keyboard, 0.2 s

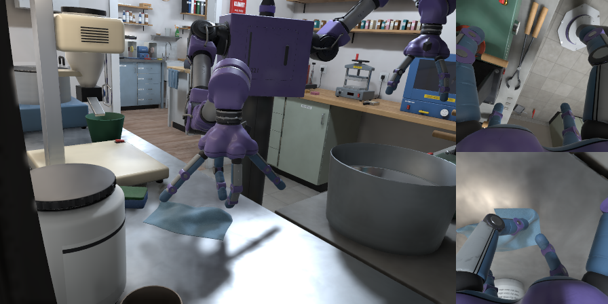R 21 353 740, 4 100 -5, 34 -6 -94, 25, tips 0 -22 178, 146 0 158, 0 22 178, -146 0 158. L 651 115 1170, 0 100 0, -96 0 -27, 195, tips 0 110 179, 110 0 179, 0 -110 179, -110 0 179. Camera 414, 2 31 95, 100 -7 0

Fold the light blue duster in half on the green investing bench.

R> d1 f16 w2 i1 e2 j1 x1 thumb 0 0 1 index 0 0 -1 middle 0 1 0 ring 1 0 -1
